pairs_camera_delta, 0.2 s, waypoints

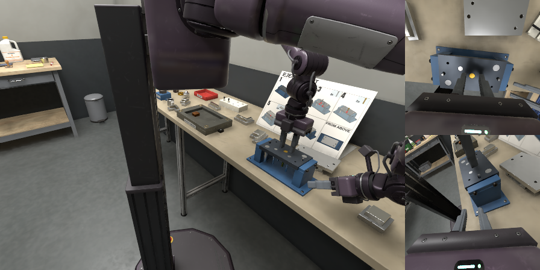R 344 150 640, -50 17 85, 86 4 50, 26. L 299 42 745, 0 87 49, 60 40 -69, 30. Base. Camera 510, 1 -87 -49

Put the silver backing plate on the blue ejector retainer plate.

R: position x=+0 y=+0 z=+0 rotation rx=-0.8 ry=+0.2 rz=+0.3 | L: position x=+0 y=-11 z=-6 rotation rx=-0.1 ry=-0.4 rz=+0.0 | base forward=+0 left=+0 turn_left=+0.0
